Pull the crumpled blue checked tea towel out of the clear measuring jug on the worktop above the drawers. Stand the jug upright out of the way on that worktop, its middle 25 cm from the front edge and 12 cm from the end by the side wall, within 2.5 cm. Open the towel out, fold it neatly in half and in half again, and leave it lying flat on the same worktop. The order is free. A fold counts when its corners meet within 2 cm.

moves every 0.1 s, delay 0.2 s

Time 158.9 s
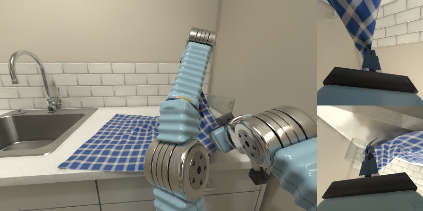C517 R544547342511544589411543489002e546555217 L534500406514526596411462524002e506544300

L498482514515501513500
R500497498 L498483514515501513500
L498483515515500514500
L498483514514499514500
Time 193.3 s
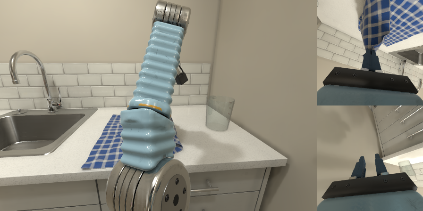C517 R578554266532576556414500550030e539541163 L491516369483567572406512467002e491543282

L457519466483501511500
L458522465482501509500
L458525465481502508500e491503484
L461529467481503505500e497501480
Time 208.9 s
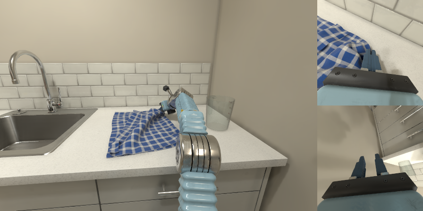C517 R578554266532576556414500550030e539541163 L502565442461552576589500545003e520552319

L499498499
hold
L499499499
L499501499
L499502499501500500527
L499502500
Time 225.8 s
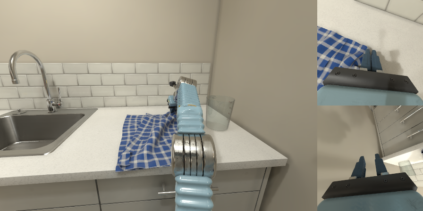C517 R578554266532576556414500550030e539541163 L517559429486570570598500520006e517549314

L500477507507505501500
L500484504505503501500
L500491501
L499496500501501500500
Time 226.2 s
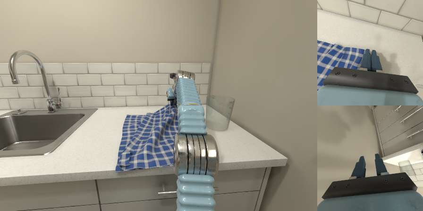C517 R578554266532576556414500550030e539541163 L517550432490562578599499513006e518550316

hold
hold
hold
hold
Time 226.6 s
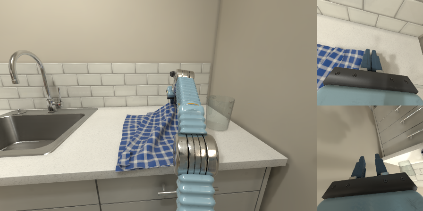C517 R578554266532576556414500550030e539541163 L517548432491561578599500512006e518550316

hold
hold
hold
hold
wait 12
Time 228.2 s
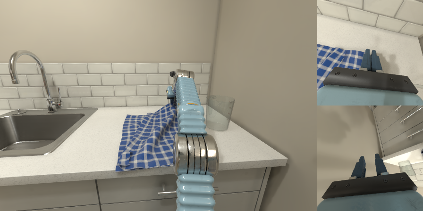C517 R578554266532576556414500550030e539541163 L517548432491561578599500512006e518550316

hold
hold
hold
hold
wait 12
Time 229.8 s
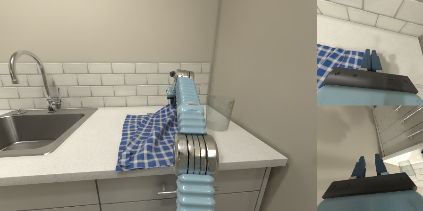C517 R578554266532576556414500550030e539541163 L517548432491561578599500512006e518550316

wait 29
L500501502501499500500
L500505506502498500500
L500512512503496500500
L499517517504495501500
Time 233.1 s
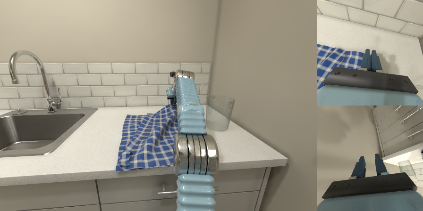C517 R578554266532576556414500550030e539541163 L518550434490561579599499513006e518550316

L500521518504495501500
L499521517504495501500
L499520514504496500500
L499519511504496501500
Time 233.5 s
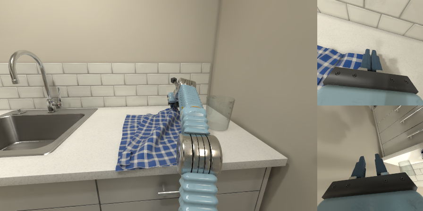C517 R578554266532576556413500550030e539541163 L518558441484556581598500520006e521551318

L500514508
L500509505502498500500
hold
hold
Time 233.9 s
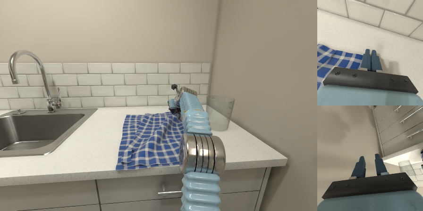C517 R578554266532576556414500550030e539541163 L518565445480553582597500524006e523552319

hold
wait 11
L499499499
hold
hold
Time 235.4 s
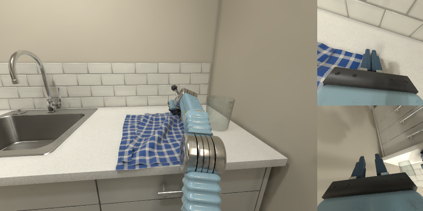C517 R578554266532576556414500550030e539541163 L518565445480553583597499524006e523552319

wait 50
L499499499500500500532
L499500499
hold
L499500498
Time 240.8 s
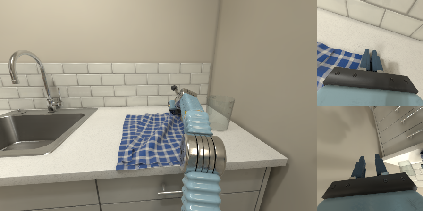C517 R578554266532576556414500550030e539541163 L518566445480553582597499524023e523552319

L499497498
L499493497
L499484495
L497477492500500500494
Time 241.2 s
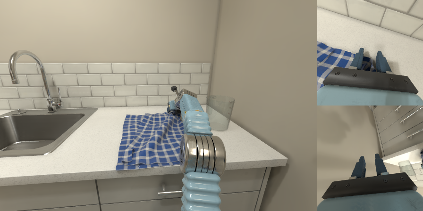C517 R578554266532576556414500550030e539541163 L518566445480553582597499524038e523552319

L490474489499500500500
L481476486498499500500
L467483483496498499500
L456492482494498499500
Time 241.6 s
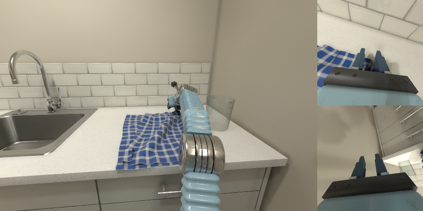C517 R578554266532576556414500550030e539541163 L515558442480554582597500524032e521551318

L451498482494498498500
L452500482494497498500
L463500486496497499500
L475500490497498500500
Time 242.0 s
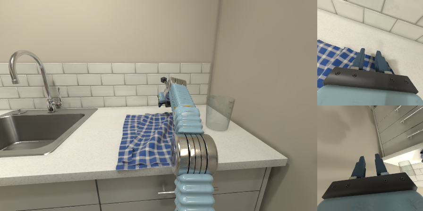C517 R578554266532576556413500550030e539541163 L498555435479560577596500527032e515550316

L488500495
L495499497
hold
hold
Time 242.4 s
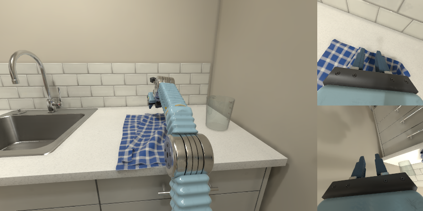C517 R578554266532576556413500550030e539541163 L490556432477563574596500529032e513549315

hold
L496504503500501500497
L493511506
L491519509500501499500e495501503
L492522508e491500501
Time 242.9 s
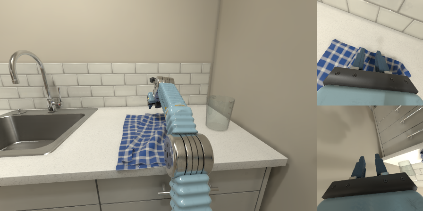C517 R578554266532576556413500550030e539541163 L489558433478563574596501528029e514550317

L493520505
L497513502500501500500
L500505500
hold
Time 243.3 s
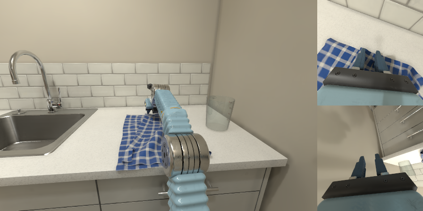C517 R578554266532576556414500550030e539541162 L486566436479563574596500528029e512550316

hold
hold
hold
L499499500
hold
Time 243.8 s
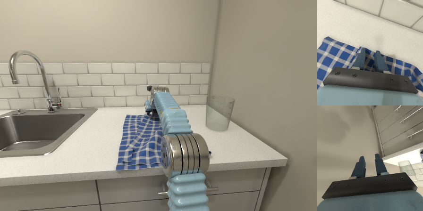C517 R578554266532576556414500550030e539541163 L486567436479563574596500527029e511550316

L499500501
hold
L499500501
L499500501501500500490
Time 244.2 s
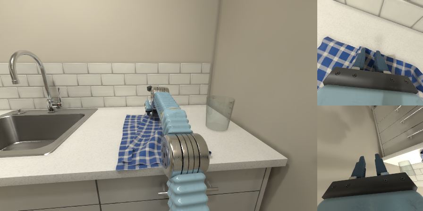C517 R578554266532576556414500550030e539541163 L486568437479563574596500527029e512550317

L499500500500500500490
L499500499500500500490
L499500500500500500490
L499500500500500500493
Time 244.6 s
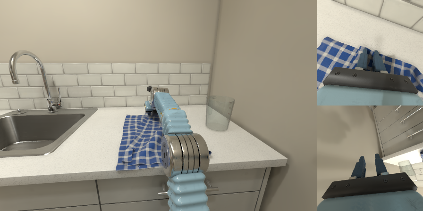C517 R578554266532576556414500550030e539541163 L486568437479563575596500527013e512550317

L499501500500500500495
hold
hold
hold
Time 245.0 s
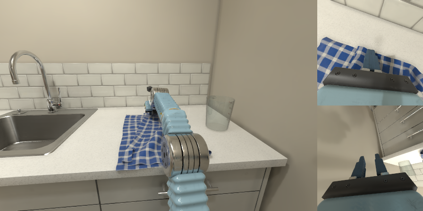C517 R578554266532576556414500550030e539541163 L486568438479562575596500527000e512550317

hold
L499501500
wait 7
L499502500
hold
L500501500
hold
hold
L499502500499500500500
hold
hold
L500501499
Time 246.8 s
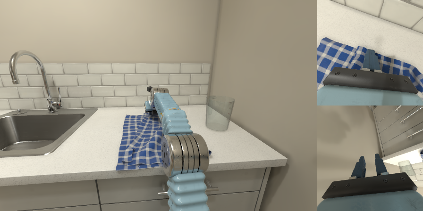C517 R578554266532576556414500550030e539541163 L486568438479563575596500527000e512551318

hold
L499502500
hold
hold
L500501499
hold
L499502500
hold
hold
L500501499
hold
L500502500
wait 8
L500501499
hold
L499502500
hold
hold
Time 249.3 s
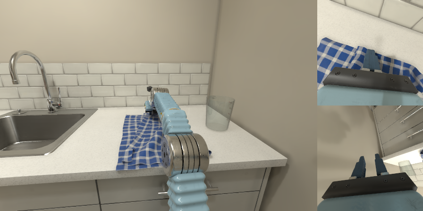C517 R578554266532576556413500550030e539541163 L486568438479563575596500527000e512551318

hold
L500500499499499500500
L501497498499498500531
L502493497500496500500
L504490496501495500500
L504488496501495500500
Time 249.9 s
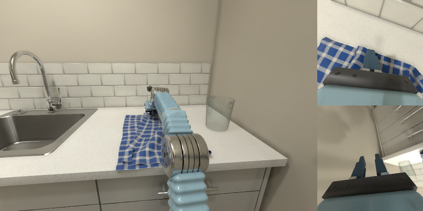C517 R578554266532576556413500550030e539541163 L486568438477563574596500529009e512551318

L503489497501495500500
L502493498
hold
hold
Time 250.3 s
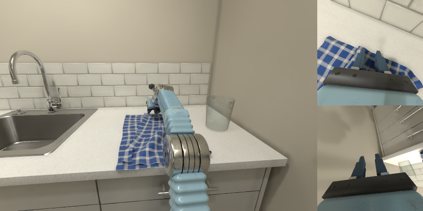C517 R578554266532576556414500550030e539541163 L488564437472562573593500535031e513551318

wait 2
L500498500
L501499500500502500500
L501503501
L500506500501502500500
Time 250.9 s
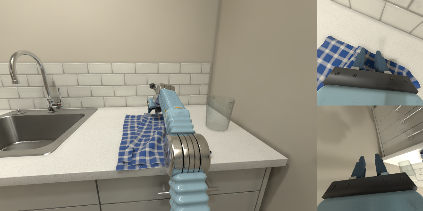C517 R578554266532576556414500550030e539541163 L488564437473562573594500535031e513551318

L500507500
L500505499
hold
hold
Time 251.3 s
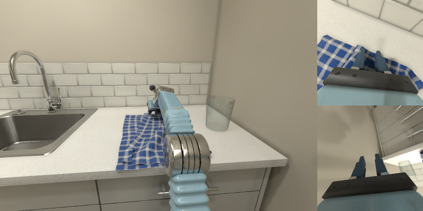C517 R578554266532576556414500550030e539541163 L488567437474561574594500533031e512550317

hold
L499499499
L498500500
L498501501
L499500502
L499500502
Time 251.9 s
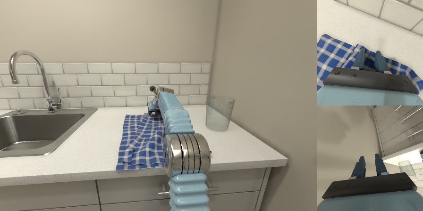C517 R578554266532576556414500550030e539541163 L488568438474561574594500533031e512550317

hold
L498500500500500500490
L499500500500500500490
L499501501500500500490
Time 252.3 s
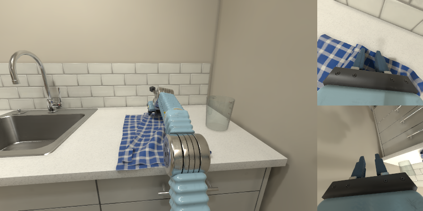C517 R578554266532576556414500550030e539541163 L488568439474561574594500533031e513551318

L500501501500500499490
L500501500500500499492
L500501500499501500494
hold
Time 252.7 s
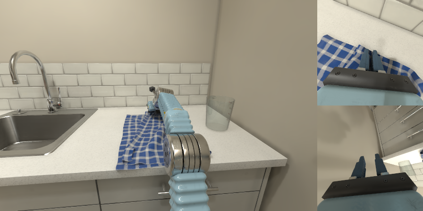C517 R578554266532576556414500550030e539541163 L488568439474561575594500534006e513551318

L500502501
hold
hold
hold
hold
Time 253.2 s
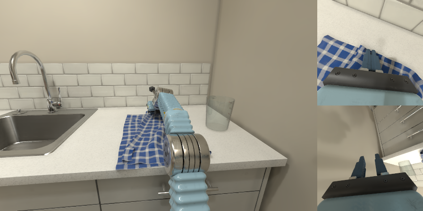C517 R578554266532576556414500550030e539541163 L488568439474561575594500533004e513551319

L500502501
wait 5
L499503500
hold
hold
hold
hold
L500503501
hold
hold
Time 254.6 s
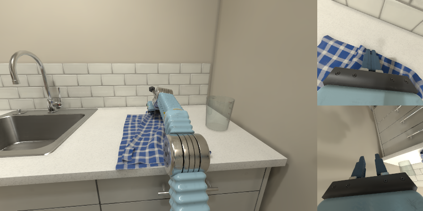C517 R578554266532576556414500550030e539541163 L488568440474561575595500533004e513551319

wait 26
L499500500500500500500
L498495499
L495487498501499500500
L491479496503499500495
L486474494504498501500
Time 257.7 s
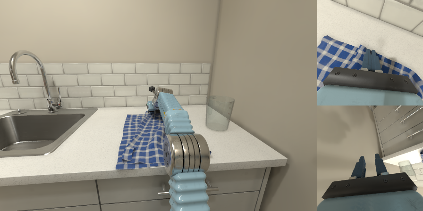C517 R578554266532576556414500550030e539541163 L487567439474561575594500533002e513552319

L484474493504498501500
L486479495503498501500
L490485496
L494492498501499501500
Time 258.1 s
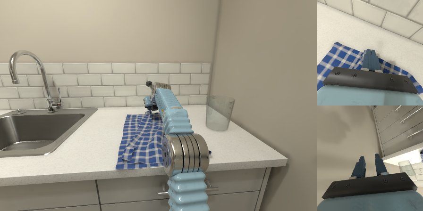C517 R578554266532576556414500550030e539541163 L482558438471557577594500535002e512551318

hold
hold
L498495498501499497500
L496491496502499494500
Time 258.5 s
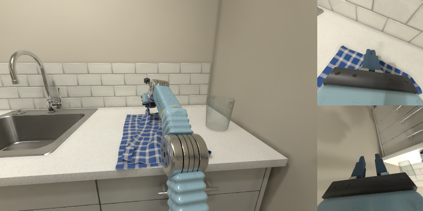C517 R578554266532576556414500550030e539541163 L480556437470556577593500536002e512551318

L493485493504498490500
L489481491506496487500
L485479490507495486500
L482481491506495487500
